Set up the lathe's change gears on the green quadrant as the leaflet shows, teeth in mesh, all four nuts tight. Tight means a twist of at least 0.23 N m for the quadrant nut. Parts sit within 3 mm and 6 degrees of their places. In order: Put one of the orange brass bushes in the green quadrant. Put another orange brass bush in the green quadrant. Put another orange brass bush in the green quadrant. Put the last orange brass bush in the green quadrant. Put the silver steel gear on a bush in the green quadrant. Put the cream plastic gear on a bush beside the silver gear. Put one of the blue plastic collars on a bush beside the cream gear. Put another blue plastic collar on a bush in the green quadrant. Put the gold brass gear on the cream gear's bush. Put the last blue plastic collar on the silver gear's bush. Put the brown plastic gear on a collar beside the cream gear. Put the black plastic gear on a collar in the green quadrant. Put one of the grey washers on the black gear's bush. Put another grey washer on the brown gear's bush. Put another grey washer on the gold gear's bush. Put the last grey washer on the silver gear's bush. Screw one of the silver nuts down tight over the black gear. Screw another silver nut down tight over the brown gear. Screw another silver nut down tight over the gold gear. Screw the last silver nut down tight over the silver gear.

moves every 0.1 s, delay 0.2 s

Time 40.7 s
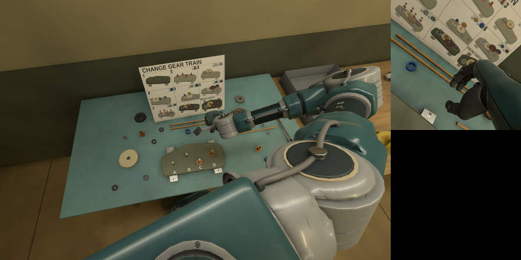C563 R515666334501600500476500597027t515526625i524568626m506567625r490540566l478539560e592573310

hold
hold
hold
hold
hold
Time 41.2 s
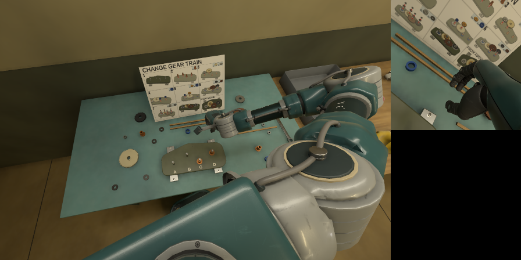C563 R516666335501600500476500597027t515526625i524568626m506567625r490540566l478539560e592573309

R514502495t500499500i500501500m500502500
R529505490t500498500i500502500
R543507486
R549508484500501500500
R553508483500502500500
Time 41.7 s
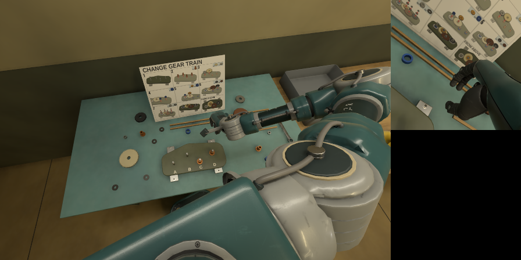C563 R524667332501600500476500597030t515524625i524569626m506569625r490540566l478539560e596571306

R553509483
R553510484500502501500
R552510484
R551508484500502500500
R550507483500502500500
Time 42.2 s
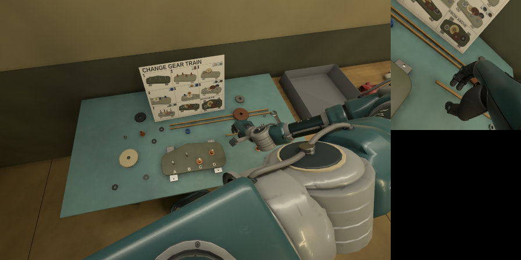C563 R551672325500600500479500598031t515524625i524569626m506569625r490540566l478539560e606560294

R550507483
R549509483500501500500
R538512487
R524514491
R511510496
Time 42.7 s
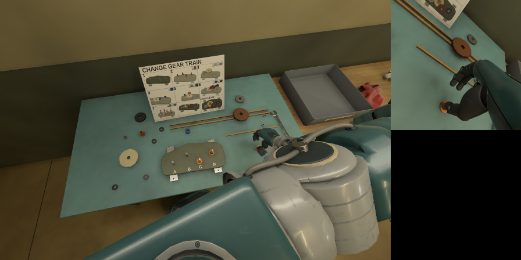C563 R577677317500600500481500598031t515524625i524569626m506569625r490540566l478539560e610552287

hold
R499500499
hold
R498500499t500505500i500497500m500498500
R496506500500501500500t500507500i500491500m500492500
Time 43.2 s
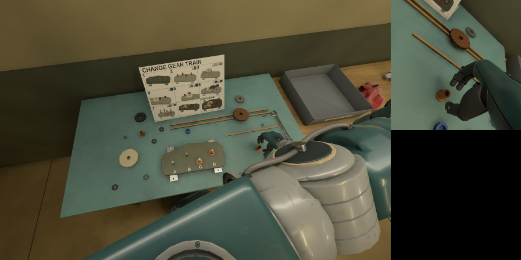C563 R582680315500600500481500598031t515524625i524569626m506569625r490540566l478539560e610554288

R493512501m500489500
R494514501t500506500i500494500m500495500
R497512501t500505500i500496500m500496500
R498507500t500503499m500499500
Rt501507497i499496498m500496498r500500498l501501498
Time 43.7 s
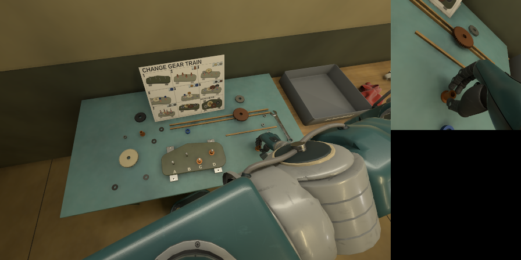C563 R580685315500600500482500598014t515532625i524561626m506560625r490540566l478539560e609558290

R499500499t501512496i499495498m500495498r500500497
Rt501512496i499495498m500495498l501500497
Rm500494498r500500497l501500497
Rr500500497
Ri499494498r500500497l500500498
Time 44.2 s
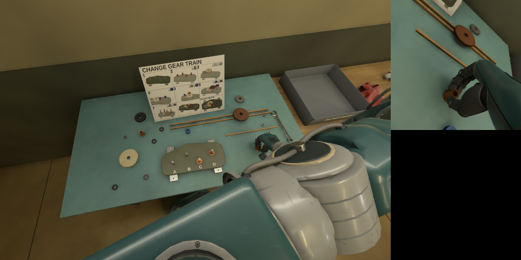C563 R580686315500600500482500598010t515534624i524559625m506559625r490540563l479539558e608560291

Rr500500497l500500498
hold
Rm500494497r500501497l500501498
R499498499
R499493499
R498487500r499501499l500501499
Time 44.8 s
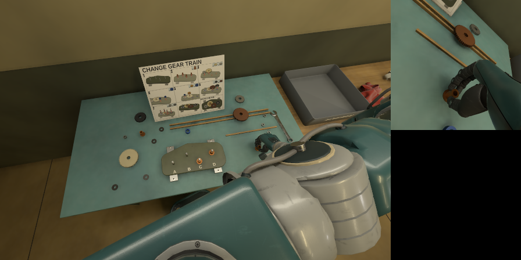C563 R580686315500600500482500598010t515534624i524558625m506559625r491540558l479540553e608560291

R494480499
R487475498
R473475496501500500500r500502499l500501499
R460478493
R451484491502500500500
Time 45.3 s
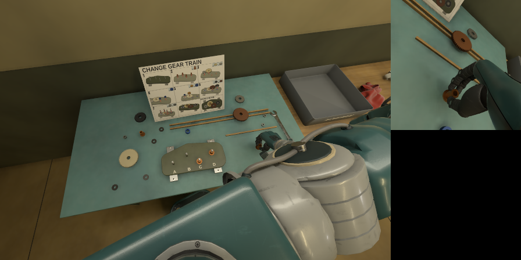C563 R578679315500600500482500598010t515534624i524558625m506559625r490542556l478541552e610554288

R448489490502500500500
R447491491503500501500
R447490492503500501500
R446490492503500501500e484529521
R445491492503500500500
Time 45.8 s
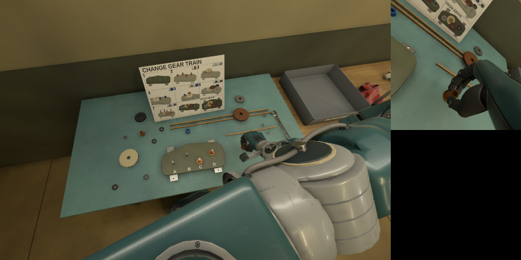C563 R554671311500600504482496598009t516534624i524558625m506559625r490543556l478542551e608558290

R445491494503500500500
R446492492503500500500
R446492492503500501500
R447493492503500501500
R448496491e458538519
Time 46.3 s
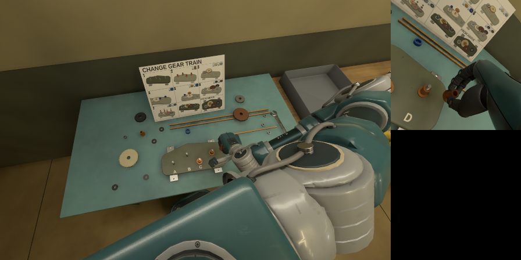C563 R526666308499600509483491598009t516534624i524558625m506559625r490543556l478542551e597576302

R448499490502500500500e454538516
R449500491503499500500t499510497i499496499m500493497e452535512
R452502490e455532507
R462506492502500501500e464524503
R473509494
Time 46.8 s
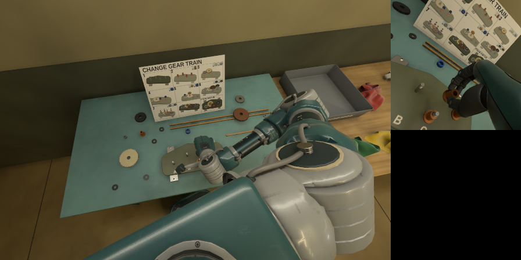C563 R499664304498599513482487598009t515534624i524558625m506559625r490543556l478542551e574597311

R486506497
hold
hold
hold
hold
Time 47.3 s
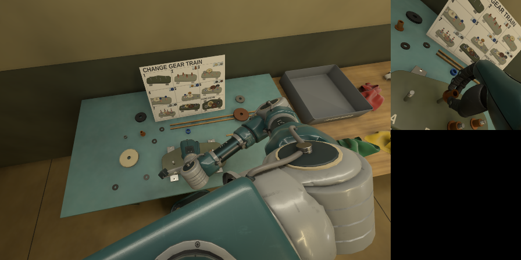C563 R488667302497599515483485597009t515534624i524558625m507559625r490543556l478542551e562605312

R500502499500499501500
R500504498501499503500
R501504498
R500503498
hold
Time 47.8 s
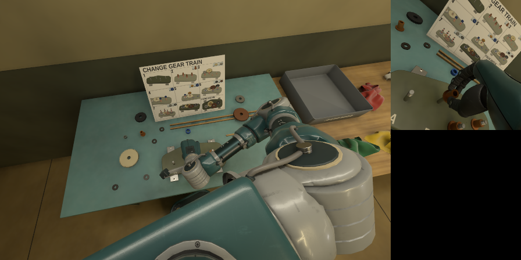C563 R488668302495599515482484597009t515534624i524558625m507559625r490543556l478542551e563605311

R499501499
R499501499
hold
R499501500
hold
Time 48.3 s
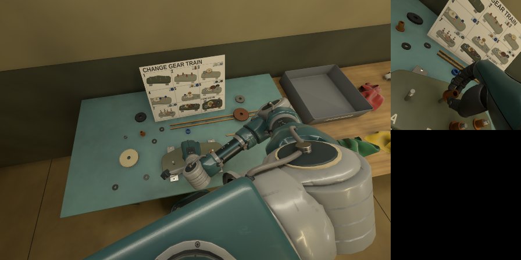C563 R488669302495599516482484597009t515534624i524558625m507559625r490543556l478542551e564605311

R499501501
hold
R499501502496500499500
R499501503493500498500t501510497
R499500502491500498500
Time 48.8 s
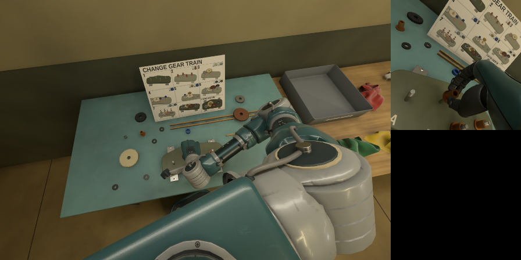C563 R487670303495599515482484597009t515534624i524558625m507559625r490543556l478542551e564605311

R500500501492500499500
R500500500495500499500
R500501498
hold
R499500498500500500500
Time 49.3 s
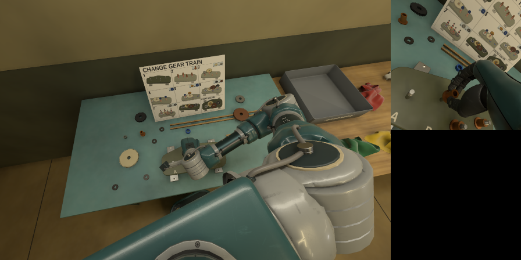C563 R487670303497600502482497598010t516534624i524558625m507559625r490543556l478542551e565602313

hold
hold
R499505498501500500500
R499511497502500499500
R499514497
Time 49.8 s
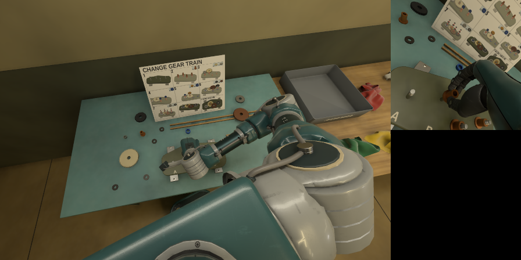C563 R487671303497600502482497598010t516534624i524558625m507559625r490543556l478542551e565602313

R500514499
R500514499m499492496
R500513498
hold
R499502499
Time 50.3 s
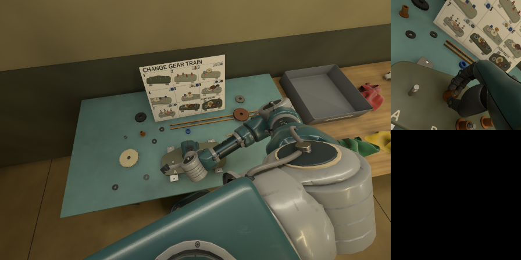C563 R487677303498600504482496598009t516534624i524558625m506559625r490543556l478542551e564605311

hold
hold
R499500499
hold
hold
hold
Rt499510497m500493497
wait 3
Rt499509498i499497499
Rt500504499i500498500m500497499
R500501499t500500499i500501500m500501500
Rt500499500
Rt500499500i500502500m500502500
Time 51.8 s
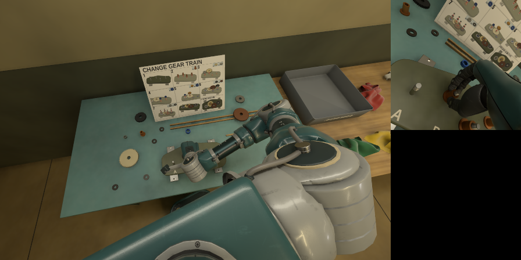C563 R487679303498600504482496598010t515533624i524557625m506558624r490543556l478542551e564606310

Rt500498500i500502500m500502500
Rt500497500i500503500m500503500
Rt500492500i500510500m500508500r500499502l500500502
Rt500494500r500498506l501498505
Rm500505501r500498504l501497505
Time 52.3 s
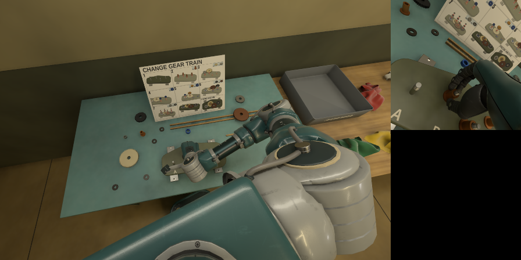C563 R487679303498600504482496598018t515529624i524562625m506563624r490543556l478542551e564606310

Rm500502501r500497504l501498505
Rr500498504l500500503
R500499499l500500502
R500493499l500500502
R499485499r500501502
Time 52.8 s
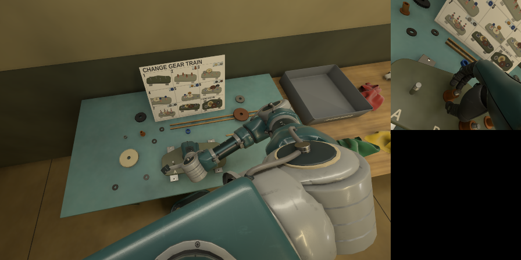C563 R487679303498600504482496598030t515524624i524570625m506569625r490539563l479540558e564606310

R492478503
R481476509
R467483516499499500500e477497513
R456494522499498499500e467499514
R451503526499498499500e463501512
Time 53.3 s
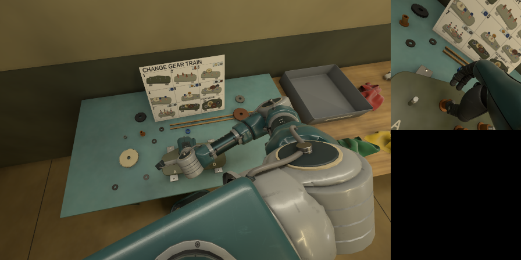C563 R482670306498600504482496598030t515524624i524570625m506569625r490540566l479539560e562604312

R450506526499498500500e462502509
R451506526499497500500e462501507
R451506527500497500500e461500505
R451507526500497500500e459499503
R450508526499498500500e458499501
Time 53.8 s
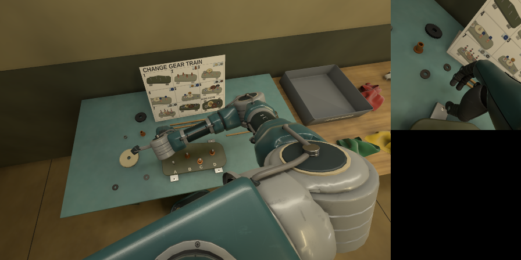C563 R457672320499600501477499597030t515524624i524570625m506569625r490540566l479539560e543605318

R451508526499498500500e457499499
R453509525500498500500e457499496
R461511521e462499493
R471514515500499500500
R483512509
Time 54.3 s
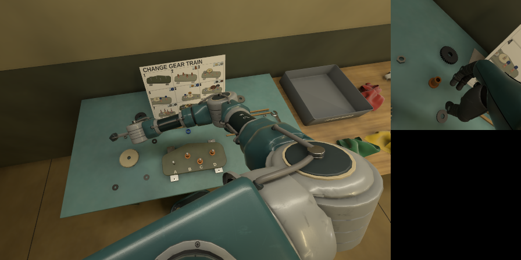C563 R433677334500600499474501596030t515524624i524570625m506569625r490540566l479539560e521604318

hold
hold
R501500499
Rt500499501m500499500
R498503498501500500500t500505501i499494500m500494500
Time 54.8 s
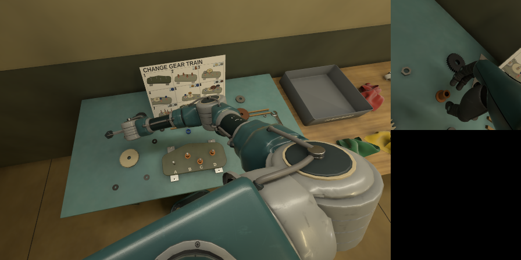C563 R427681337500600499473501596030t515524624i524570625m506569625r490540566l479539560e513605315

R495508497t500511500i499489500m500489500
R495511497501500500500t500504499i500498499m500498499
R496511497t501508498i500496499m500496499r500500498l500500498
R498508498t500503500i500496500m500497500r500500501l500499500
Rt500502501i500497501r500500501
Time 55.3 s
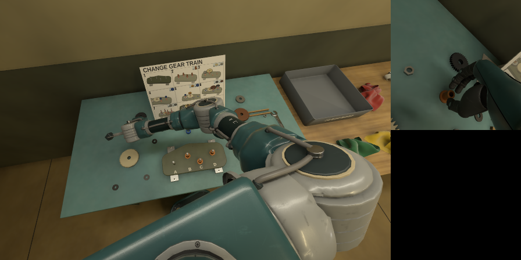C563 R425684337500600500473500596017t515531624i524563625m506562625r490540566l479539560e511606313

R500500499t500499500i500501500m500501500
Rt501505498i499500499m500500499r500500499l501501499
Rt501510496i499497498m500497498r500500497l501501497
Rt501510497m500495498
Ri499494498m500494498r500500497l501500497
